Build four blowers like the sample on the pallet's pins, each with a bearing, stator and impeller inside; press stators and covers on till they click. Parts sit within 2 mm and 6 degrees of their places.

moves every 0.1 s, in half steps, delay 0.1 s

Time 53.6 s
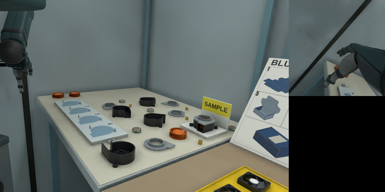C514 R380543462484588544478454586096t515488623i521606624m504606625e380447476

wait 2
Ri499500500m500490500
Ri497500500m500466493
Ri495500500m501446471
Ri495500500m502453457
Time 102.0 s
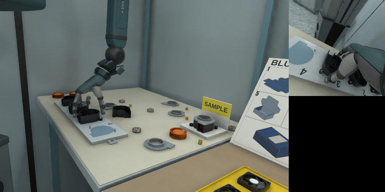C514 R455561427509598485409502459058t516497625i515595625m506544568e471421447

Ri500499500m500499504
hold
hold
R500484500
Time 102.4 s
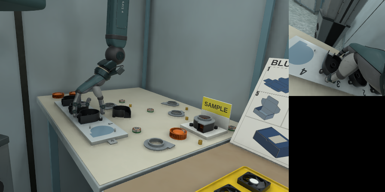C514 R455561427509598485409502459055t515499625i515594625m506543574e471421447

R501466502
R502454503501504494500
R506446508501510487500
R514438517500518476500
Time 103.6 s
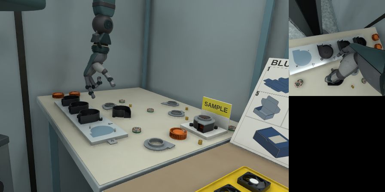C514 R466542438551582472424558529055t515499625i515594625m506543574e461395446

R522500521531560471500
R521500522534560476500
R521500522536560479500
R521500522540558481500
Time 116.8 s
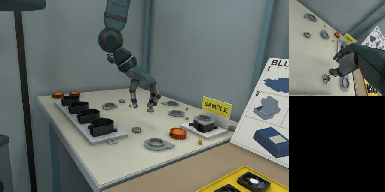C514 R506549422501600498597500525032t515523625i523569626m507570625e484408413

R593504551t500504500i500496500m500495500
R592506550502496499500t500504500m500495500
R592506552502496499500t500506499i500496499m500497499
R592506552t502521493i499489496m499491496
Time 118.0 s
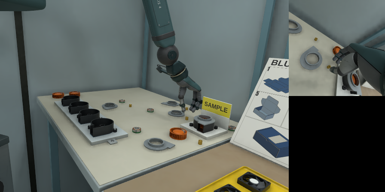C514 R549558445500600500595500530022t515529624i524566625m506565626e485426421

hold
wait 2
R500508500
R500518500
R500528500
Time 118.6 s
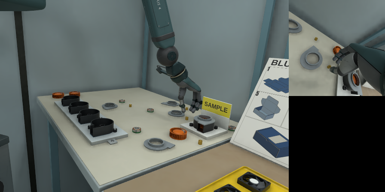C514 R549559445500600500595500530022t515529624i524566625m506565626e485427421

R498534501
R500528500
R500518500
R500508500
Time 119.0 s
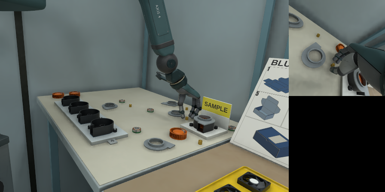C514 R549565445500600500595500530022t515529624i524566625m506565626e485433421

hold
hold
Rt500506500i500495500m500494500
R500500500
Rt500506500i500494500m500494500
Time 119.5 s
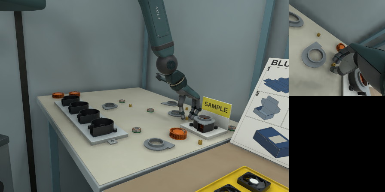C514 R549566445500600500595500530017t515531625i524563626m507562626e485434421

Rt500505500i500494500m500494500
Rt500505500i500494500m500494500
Rt500505500i499494500m500494500
Rt500501499i499498499m500498499
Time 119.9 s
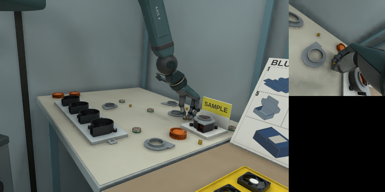C514 R549566445500600500595500530005t515536625i525557626m507556626e485434421

Rt501506498i499497499m500498498
Rt501509496i499497498m499497497
Rt501509497
Ri499495498m500496498
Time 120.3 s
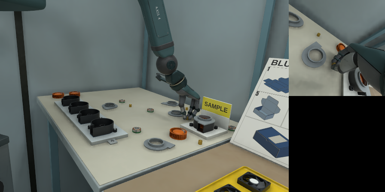C514 R549566445500600500595500530003t515538624i524556626m506555625e485434421

Rm500496499
hold
R500498500
R500484500
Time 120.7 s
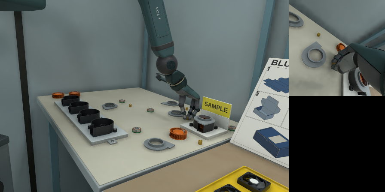C514 R549566445500600500595500530003t515538624i524556625m506555626e485434421

R496466501
R481446504500498500500
R460436509500496500500
R432454515500492500500
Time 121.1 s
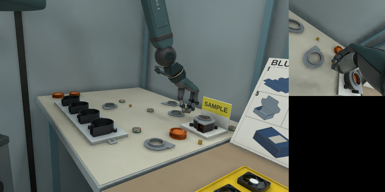C514 R546557446501600500595499531003t515538624i524556625m506554626e485427421

R409476521500490500500
R399492523498488501500
R395500526500488503500
R393502525501486502500
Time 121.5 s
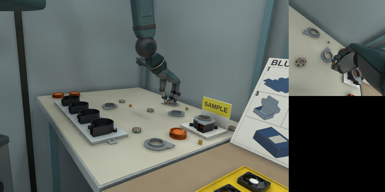C514 R526552450501600500592499539003t515538624i524556625m506554626e481415426

R394502524500484500500
R395500526500484500500
R394502527500484503500
R393502525500482503500
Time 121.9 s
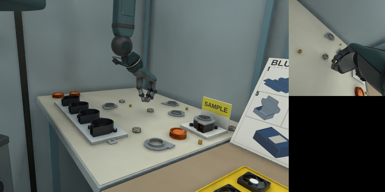C514 R503552455501600500587499549003t515538624i524556625m506554626e477412434

R393500525500480500500
R394500527500478500500
R394502527500476500500
R393502525501476502500
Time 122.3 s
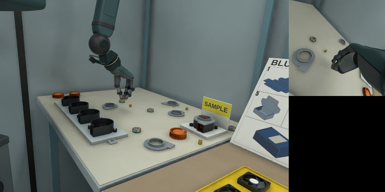C514 R480552460501600500578499562003t515538624i524556625m506554626e470412445

R393502525500474503500
R392500528498470501500
R391500526500468500500
R391502526501468502500
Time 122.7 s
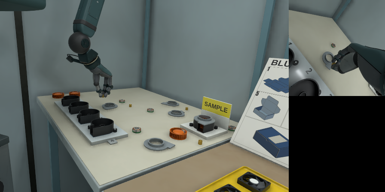C514 R458552465501600500563500578003t515538624i524556625m506554626e459415457

R393502525501468502500
R393500525501466502500
R397502525501466502500
R415508519500470500500
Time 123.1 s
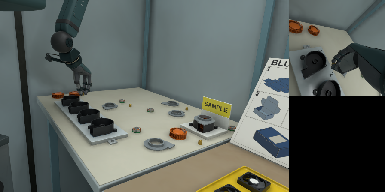C514 R435553470501600500542500591003t515538624i524556625m506554626e442417470

R437516515500478500500
R464522508
R485524503501496502500
R497514502
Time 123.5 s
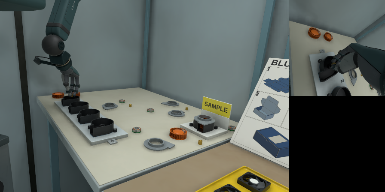C514 R424556472500600500529500596003t515538624i524556625m506554626e430422476

hold
R500500500
Rt500507498
hold
hold
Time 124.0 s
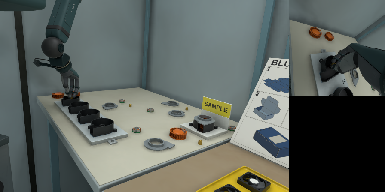C514 R424558472501600500529499596003t515538624i524556625m506554626e429424476

hold
R500506500
R500512500
R503508500498502501500
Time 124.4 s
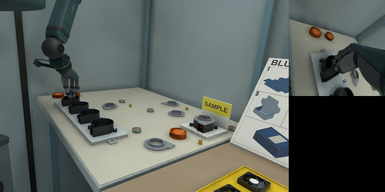C514 R424559472500600500529499596003t515538624i524556625m506554626e429424476

R503502500
R501500502500500500500
R498500501
R497500500
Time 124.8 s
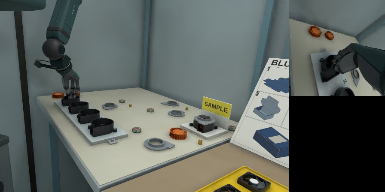C514 R424559472500600500530500596003t515537624i524555625m506554625e429425476

hold
R499500498
R498500497
R500500497
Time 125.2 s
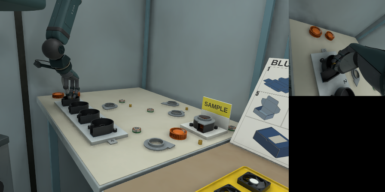C514 R424559472500600500529500596003t514537624i524555625m506554625e429425476

R503500498
hold
R503500500
R502500503
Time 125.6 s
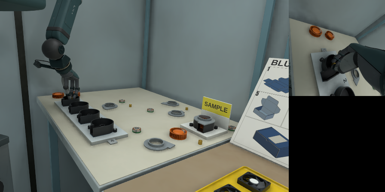C514 R424559472500600500530500596003t514537624i524555625m506554625e429425476

hold
R498502501
hold
hold
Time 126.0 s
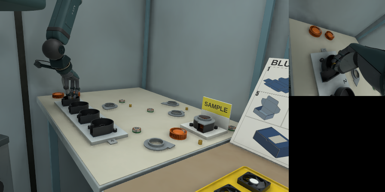C514 R424559472500600500530500596003t514537624i524555625m506554625e429425476

R499500498
hold
hold
Rt501506498i499497499
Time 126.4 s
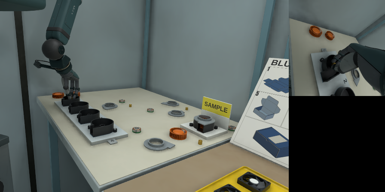C514 R424559472500600500530500596003t514537624i524555625m506554625e429425476

Rt500502500i500499500m500499500
Rt500499500i500501500m500501500
Rt500497500i500503500m500504500
Rt500496500i500504500m500505500
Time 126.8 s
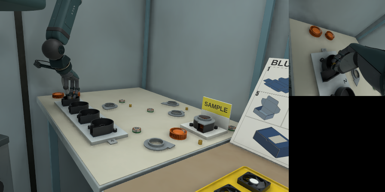C514 R424559472500600500530500596005t514536624i524557625m506555626e429425476

hold
Rt500499500
Rm500502500
hold
Rt501500500
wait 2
R503484500t500495500i500505500m500505500
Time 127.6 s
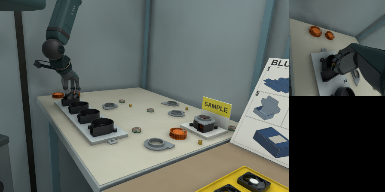C514 R424559472500600500530500596013t515533624i524560626m506561626e429425476

R508468501500502500500
R535464504500512500500
R566468507500522500500
R591480511500526500500
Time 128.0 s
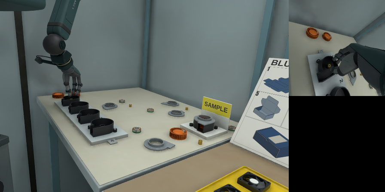C514 R427554473500600500533500594022t515529624i524565626m506565626e432419475

R606494510500528500500
R611498511500530500500
R613498510500528500500
R612498508499524498500
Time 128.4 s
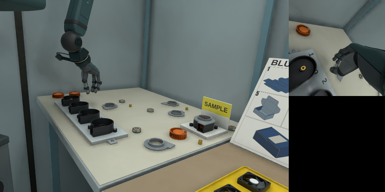C514 R448552475500600500552500585022t515528624i524565626m506565626e447413466

R612500508499522498500
R613500510502522499500
R610502510502520499500
R596514507499516498500
